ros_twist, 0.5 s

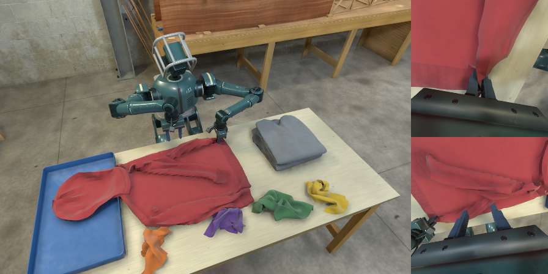R 461 -112 1036, 0 0 -100, 0 -100 0, 50. L 357 180 818, -6 -4 -100, -100 2 6, 8. Base. Camera 1383 -249 1938, -68 23 -70, 31 95 0

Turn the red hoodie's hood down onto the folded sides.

right_twist: {linear: {x: 0.000, y: 0.000, z: 0.000}, angular: {x: 0.00, y: 0.00, z: 0.00}}
right_gripper: {position: 0.050}
left_twist: {linear: {x: 0.018, y: 0.002, z: 0.013}, angular: {x: -0.29, y: 0.55, z: 0.01}}
left_gripper: {position: 0.004}
cmd_vel: {linear: {x: 0.000, y: 0.000}, angular: {z: 0.000}}
